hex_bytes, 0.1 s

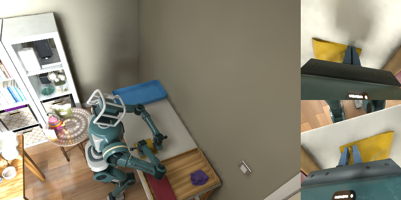R -10 1665 888, -4 99 9, -38 -10 92, 14. L 126 1663 950, -5 99 10, 38 11 -92, 3. Base. Camera 2451, 3 73 68, 100 -4 0

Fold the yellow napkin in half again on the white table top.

7FC7D280982280E802D958018287FD7E080A800D97800800800
